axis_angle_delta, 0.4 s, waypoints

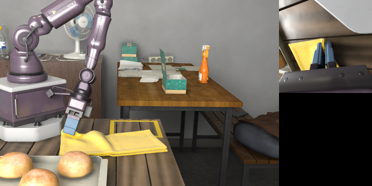R 178 34 35, -1 -41 -91, -69 67 -29, 5. Camera 1025 -605 417, -64 73 -24, 75 66 3

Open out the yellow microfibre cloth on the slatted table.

gripper: 3.1
